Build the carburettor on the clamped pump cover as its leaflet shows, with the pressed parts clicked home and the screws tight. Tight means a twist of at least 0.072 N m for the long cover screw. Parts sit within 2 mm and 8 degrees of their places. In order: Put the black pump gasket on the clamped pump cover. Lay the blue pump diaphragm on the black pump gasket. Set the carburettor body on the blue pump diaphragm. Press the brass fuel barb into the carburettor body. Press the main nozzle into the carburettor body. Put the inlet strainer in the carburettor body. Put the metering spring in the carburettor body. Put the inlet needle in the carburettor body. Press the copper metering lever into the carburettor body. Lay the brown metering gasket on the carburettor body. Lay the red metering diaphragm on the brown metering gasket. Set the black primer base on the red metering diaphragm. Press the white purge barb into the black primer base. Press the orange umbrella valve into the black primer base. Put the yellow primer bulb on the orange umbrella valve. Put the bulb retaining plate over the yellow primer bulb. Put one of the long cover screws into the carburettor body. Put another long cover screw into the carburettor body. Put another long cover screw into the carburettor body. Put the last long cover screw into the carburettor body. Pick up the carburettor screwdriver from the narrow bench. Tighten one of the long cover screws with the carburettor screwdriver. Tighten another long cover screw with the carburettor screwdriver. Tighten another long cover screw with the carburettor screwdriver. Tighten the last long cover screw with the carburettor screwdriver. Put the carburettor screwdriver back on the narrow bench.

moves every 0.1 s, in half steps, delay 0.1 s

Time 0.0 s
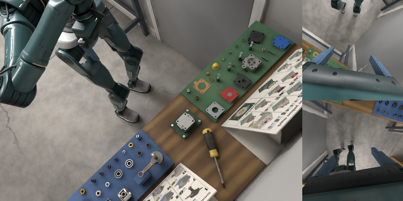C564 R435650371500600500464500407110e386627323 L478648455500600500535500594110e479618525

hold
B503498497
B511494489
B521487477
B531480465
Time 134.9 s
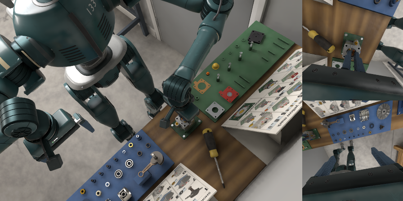C564 R421650290500600500427500432110e356627268 L491705325500600499431501572011e523652393

hold
hold
L500500500500500500489
hold
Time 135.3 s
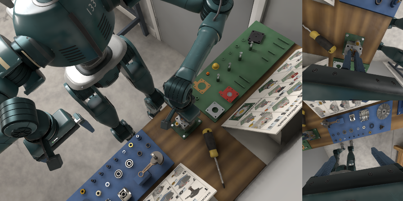C564 R421650290500600500427500432110e356627268 L492705324500600499431500572007e523652393

hold
L500502500
L500504500
L500508500
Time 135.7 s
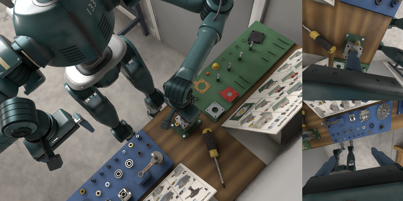C564 R421650290500600500427500432110e356627268 L492705324500600499431500572000e523652393

L500508500
L500506500
L500504500
hold
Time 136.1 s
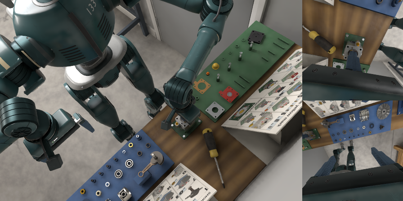C564 R421650290500600500427500432110e356627268 L492706324500600499431500572000e523653393

hold
L500498500
hold
L500498500
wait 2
L502496500500500500540
L502490502502500500540
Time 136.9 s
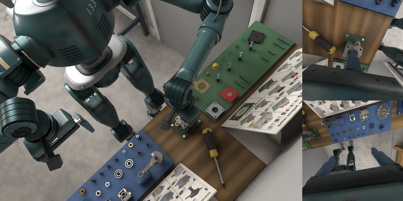C564 R421650290500600500427500432110e356627268 L492706324500600499431500572000e523652393

L505478507502500500540
L508470519500500500540
L519478542500500500540
L530494563500500500532
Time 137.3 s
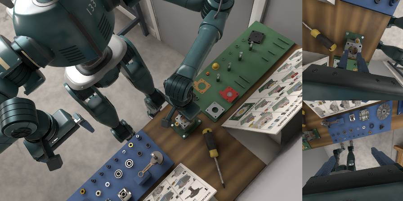C564 R421650290500600500427500432110e356627268 L493702326500600500431500572030e524651394

L538514578
L542526583
L543534585
L543536585
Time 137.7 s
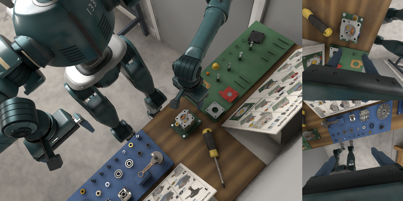C564 R421650290500600500427500432110e356627268 L501704343500600500431500572062e529651416

L540538582
L538538576
L531538559
L523534540
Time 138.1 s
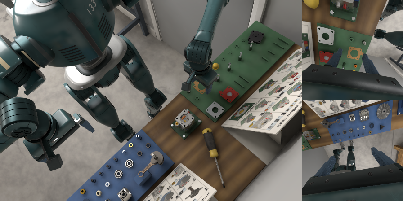C564 R421650290500600500427500432110e356627268 L509712360500600500431500572062e529651433

L511524521
L503514508
L500506502
hold
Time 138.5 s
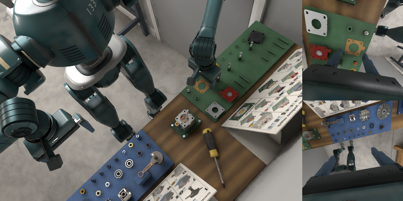C564 R421650290500600500427500432110e356627268 L511716364500600500431500572062e528651436

hold
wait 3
L498504498
L498508498
L498516498
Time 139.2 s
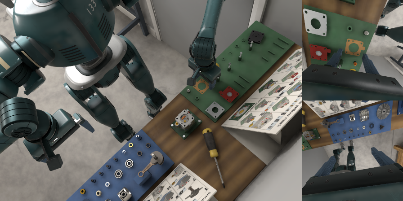C564 R421650290500600500427500432110e356627268 L511717364500600500431500572062e528652436

L500516498
L500512500
hold
L500502500
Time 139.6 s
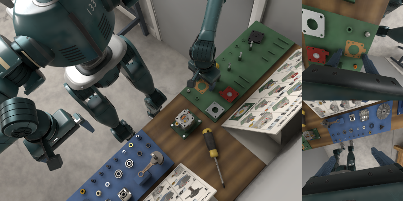C564 R421650290500600500427500432110e356627268 L511720364500600500431500572062e528653436

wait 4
L500502500500498500477
hold
hold
hold
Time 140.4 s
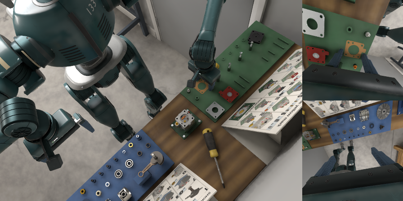C564 R421650290500600500427500432110e356627268 L511720364500600500431500572053e528653436

hold
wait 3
L500496498
L500488496
L495466489
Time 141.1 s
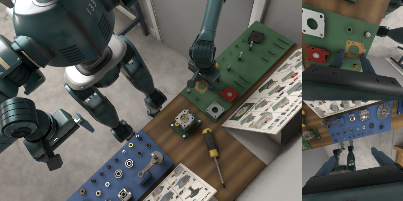C564 R421650290500600500427500432110e356627268 L511720364500600500430500572049e528653436

L487448477
L474442451500502500500
L465446426
L457452409
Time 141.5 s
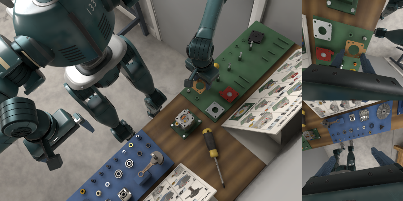C564 R421650290500600500427500432110e356627268 L507709356500600500431500572049e529651425

L452456405
L452460405
L455466409
L462488424
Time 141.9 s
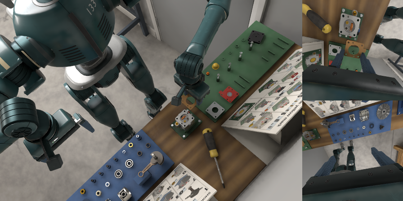C564 R421650290500600500427500432110e356627268 L498700336500600500431500572049e527651402

L473512445
L488520471
L499516490
hold
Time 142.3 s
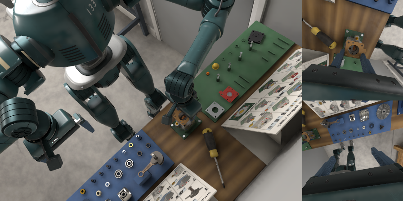C564 R421650290500600500427500432110e356627268 L493702326500600500431500572049e524652395

hold
hold
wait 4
L502502500
L502504500
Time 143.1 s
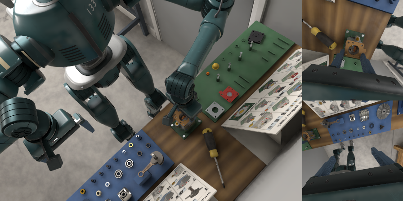C564 R421650290500600500427500432110e356627268 L493702326500600500431500572049e524652395

L504510500
L504516500
L502516502
L500512502
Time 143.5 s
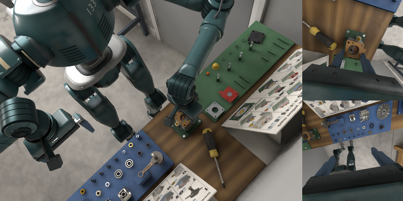C564 R421650290500600500427500432110e356627268 L494705326500600500431500572049e524653395

L500508500
hold
hold
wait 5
L500500500500500500517
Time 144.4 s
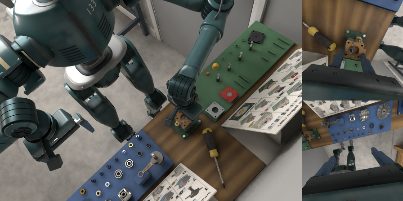C564 R421650290500600500427500432110e356627268 L494706326500600500431500572049e524654395

hold
hold
hold
L500498500
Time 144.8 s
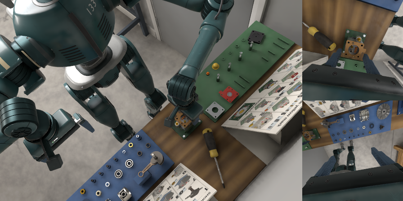C564 R421650290500600500427500432110e356627268 L494706326500600500431500572066e524654395

L502492502
L511486509
L528482519
L552490532
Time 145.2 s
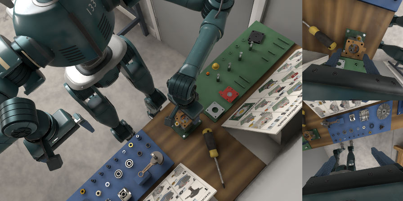C564 R421650290500600500427500432110e356627268 L495704327500600500431500572066e524653396

L574508545
L587522554
L592528557
L592530557
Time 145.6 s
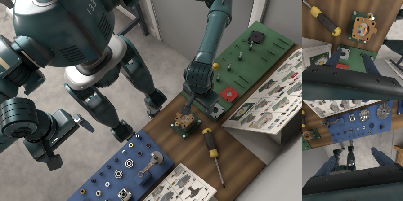C564 R421650290500600500427500432110e356627268 L509705336500600500431500572066e528652408

L589534556500502500500
L582534548
L567532538
L545524525
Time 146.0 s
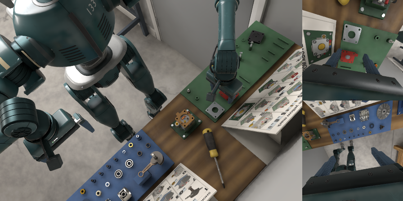C564 R421650290500600500427500432110e356627268 L527712347500600500432500573066e529652422

L524516513
L509508505
hold
hold
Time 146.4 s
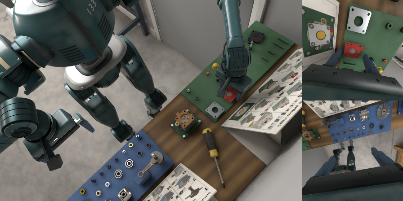C564 R421650290500600500427500432110e356627268 L534716351500600500432500573066e529652425

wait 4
L500502498
L498504496
L498510496
L498510498
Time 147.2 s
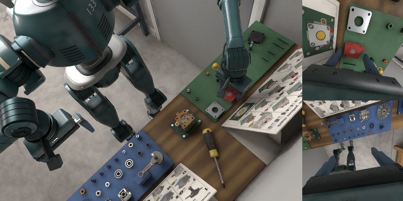C564 R421650290500600500427500432110e356627268 L533716350500600500432500573066e529653425

L498508498
L500504500
L500502500
hold
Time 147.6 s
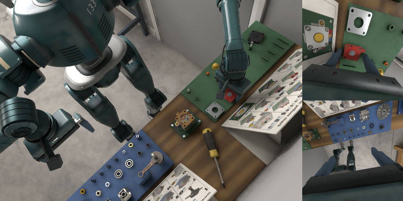C564 R421650290500600500427500432110e356627268 L533718350500600500432500573066e529653425

hold
hold
hold
L500502500
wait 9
L500500500500500500473
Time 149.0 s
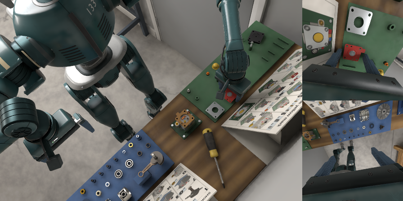C564 R421650290500600500427500432110e356627268 L533718350500600500432500573066e529653425

hold
hold
hold
hold
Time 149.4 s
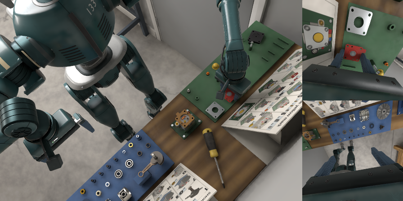C564 R421650290500600500427500432110e356627268 L533718350500600500432500573049e529653425

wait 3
L500496500
L498490498
L489476493
L476464487
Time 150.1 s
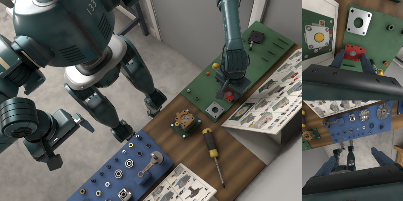C564 R421650290500600500427500432110e356627268 L533717350500600500432500573049e529653425

L452458474
L433462462
L421466451
L419470445
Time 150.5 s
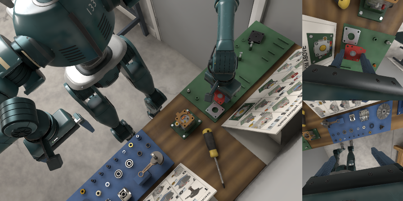C564 R421650290500600500427500432110e356627268 L520708342500600500432500573049e529651417

L415470444
L415470444
L415474446
L421482451
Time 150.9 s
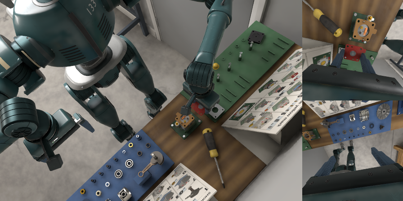C564 R421650290500600500427500432110e356627268 L502702331500600500432500573049e526652401

L439496461
L456508473498498500500
L476514487
L491512495
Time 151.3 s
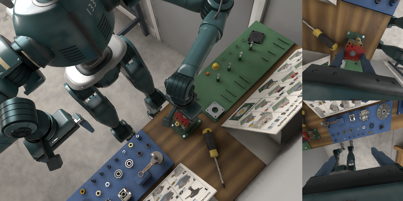C564 R421650290500600500427500432110e356627268 L493702325500600499431501572049e523652394

L498508500
hold
hold
hold
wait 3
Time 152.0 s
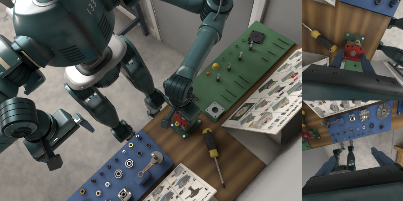C564 R421650290500600500427500432110e356627268 L492703324500600499431501572049e523653393

hold
L502502500
L502506500502500500500
L500510502
L500510500
L500508500
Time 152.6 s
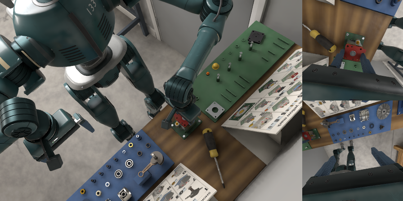C564 R421650290500600500427500432110e356627268 L492705325500600500431500572049e523654393

hold
hold
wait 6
L500500500500500500514
hold
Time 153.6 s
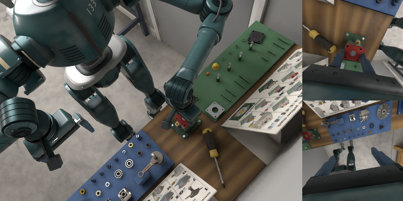C564 R421650290500600500427500432110e356627268 L492705325500600500431500572049e522654393

hold
hold
L500498500
L500494502
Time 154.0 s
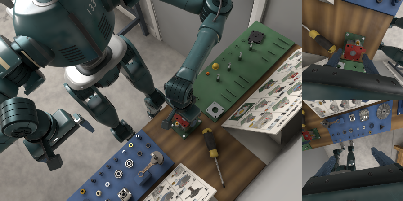C564 R421650290500600500427500432110e356627268 L492705325500600500431500572063e522654393

L505484507500494500500
L514468514500484500500
L523464527500466500500
L538474546500446500500
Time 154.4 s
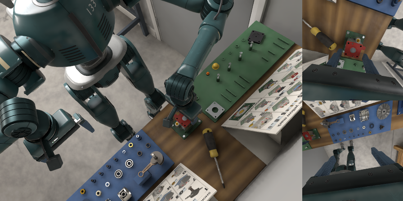C564 R421650290500600500427500432110e356627268 L494701327500600500426500567063e524652396

L549490558500432500500
L556502564500428500500
L556510564500426500500
L556512566500426500500
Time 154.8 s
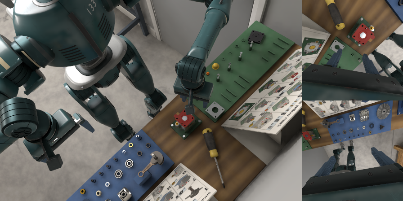C564 R421650290500600500427500432110e356627268 L504699339500600499403501524063e528652412

L556512566500426500500
L556512566500428500500
L556512566500428500500
L556510566500426500500
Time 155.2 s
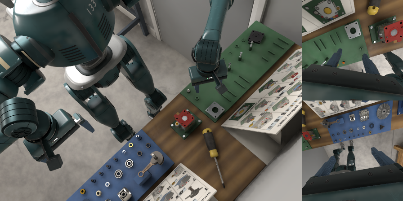C564 R421650290500600500427500432110e356627268 L516701353501600499404500471063e529652429

L554508564500426502500
L556506562502428502500
L558508561502426500500
L556510562500426500500
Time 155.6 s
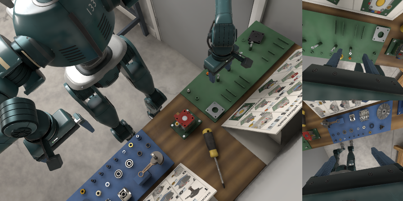C564 R421650290500600500427500432110e356627268 L526703364500600500428500431063e528650440

L556512564500426500500
L554510566500428500500
L554508566502428500500
L554508566502426500500
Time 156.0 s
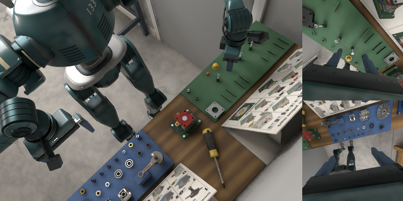C564 R421650290500600500427500432110e356627268 L538705378500600500474500404063e524647452

L554508564500426500500
L552508564500426500500
L552506562500428500500
L558508563500428500500
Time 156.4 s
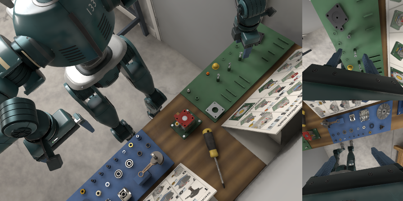C564 R421650290500600500427500432110e356627268 L551707393500600500534500406063e520642462

L558512563500428500500
L554518564502428500500
L543524553502438500500
L533532538500452498500
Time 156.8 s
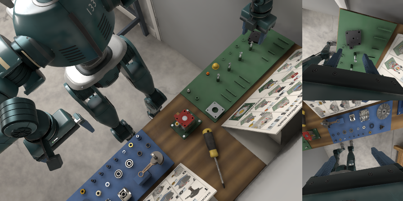C564 R421650290500600500427500432110e356627268 L561709405499600500572501431063e518640465

L521532524500470498500
L510522513
hold
L500502500
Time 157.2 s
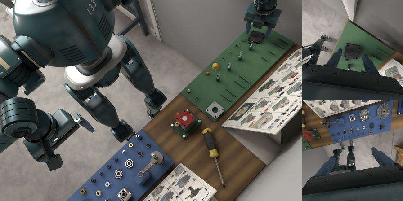C564 R421650290500600500427500432110e356627268 L566715411500600500587500450063e518641466

hold
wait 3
L500502498
L498504498
L498510500
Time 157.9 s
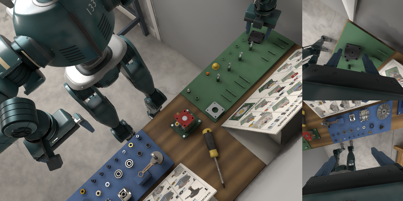C564 R421650290500600500427500432110e356627268 L566716411500600500587500450063e518641466

L498516500
L500516500
L500512500
L500506500
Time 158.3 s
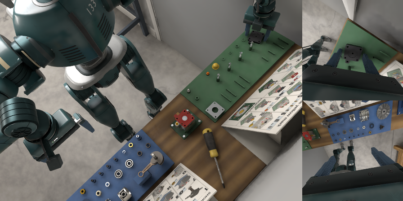C564 R421650290500600500427500432110e356627268 L566718411500600500587500450063e518642465

hold
hold
L500500500
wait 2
L500500500500500500476
hold
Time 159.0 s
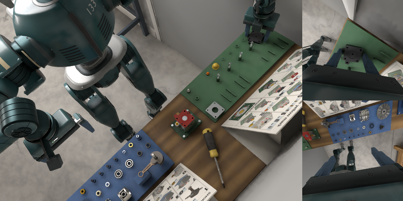C564 R421650290500600500427500432110e356627268 L565719411500600500587500450062e518642465

hold
hold
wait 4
L500496500
L500486502
